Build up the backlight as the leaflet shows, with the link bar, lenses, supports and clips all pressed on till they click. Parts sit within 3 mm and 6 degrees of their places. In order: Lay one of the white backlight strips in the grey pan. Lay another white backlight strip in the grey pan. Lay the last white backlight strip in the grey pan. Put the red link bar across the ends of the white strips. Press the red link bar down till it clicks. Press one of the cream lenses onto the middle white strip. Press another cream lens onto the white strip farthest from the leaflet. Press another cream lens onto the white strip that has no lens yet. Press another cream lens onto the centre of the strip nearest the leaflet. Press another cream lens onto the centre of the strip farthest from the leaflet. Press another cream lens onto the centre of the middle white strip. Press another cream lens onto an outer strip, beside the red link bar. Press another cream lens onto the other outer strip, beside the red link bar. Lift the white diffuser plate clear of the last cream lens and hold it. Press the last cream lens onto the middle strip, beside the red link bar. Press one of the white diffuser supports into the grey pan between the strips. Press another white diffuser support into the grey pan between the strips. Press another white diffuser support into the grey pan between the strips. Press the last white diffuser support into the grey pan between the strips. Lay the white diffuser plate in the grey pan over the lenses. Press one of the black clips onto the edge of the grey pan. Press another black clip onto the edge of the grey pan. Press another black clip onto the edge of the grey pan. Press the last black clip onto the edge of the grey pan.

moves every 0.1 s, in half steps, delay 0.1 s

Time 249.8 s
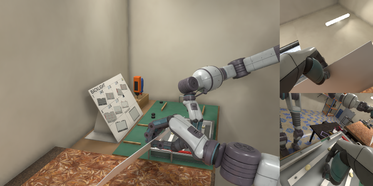C516 R569647559499599512508512401000t524542633i527570635m508556579e652579643 L508590424427550547542587473000t522454652i529438653m507436653e664599357

R501500502
hold
hold
hold
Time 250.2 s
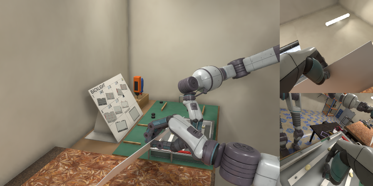C516 R569647559499599512508512401000t524543633i527570635m508556579e652579644 L508590424427550547542587473000t522454652i529438653m507436653e663599357

hold
Rt500505498i501496498
Rt500504498i500497499
R501496502m500500501
R501490502i500498499m500499502e498490504
